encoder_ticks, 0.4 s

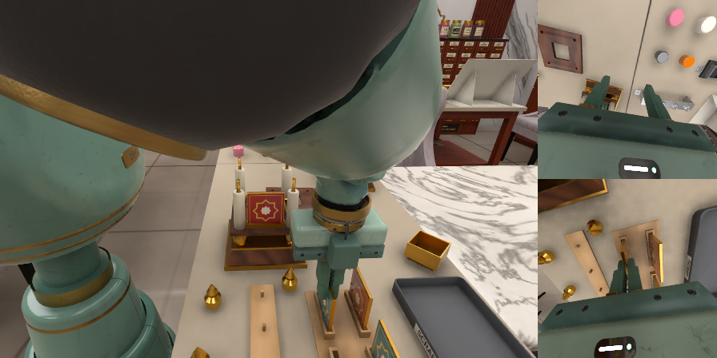R joints 79 28 -111 90 -124 74 -42, 434 -136 62, 0 1 -100, 100 0 0, 4. L joints 64 71 -69 101 112 -103 57, 418 418 201, 0 0 -100, 7 100 0, 59. Torso joints 456. Base. Camera 325 -437 386, 7 89 -44, 100 -7 2
2945,2363,781,3076,634,2887,1569,4,2778,2861,1263,3198,3327,872,2694,59,456,0,0,2048

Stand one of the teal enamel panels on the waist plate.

3000,2384,788,3133,651,2931,1568,4,2778,2861,1263,3199,3326,872,2694,59,456,0,0,2048
